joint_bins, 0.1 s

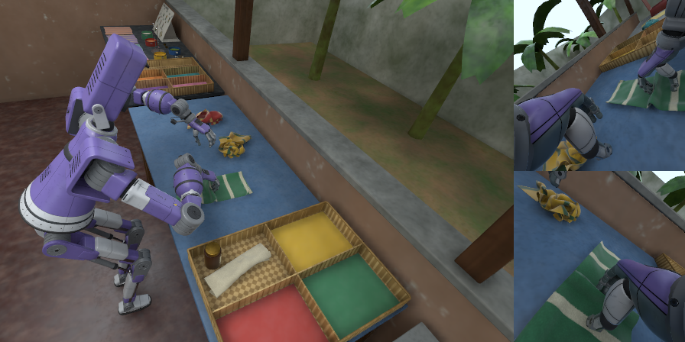R joints 82 33 -76 120 22 -92 80, 471 -51 16, -2 0 -100, 100 -5 -2, 49, tips 15 13 124, 21 77 126, 4 77 125, -13 77 122. L joints 95 64 -71 113 76 -42 2, 534 157 122, 15 -14 -98, -69 70 -21, 50, tips 15 -14 124, 21 -79 125, 4 -80 125, -13 -80 122. Torso joints 375. Base. Camera 139 -996 1025, 41 63 -66, 88 -45 11

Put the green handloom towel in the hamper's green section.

129 127 130 125 133 128 126 107 128 133 128 128 126 128 128 126 128 128 126 128 128 128 128 128 128 128 128 133 128 128 128 128 128 128 128 128 128 128 128 128 128 128 128 128
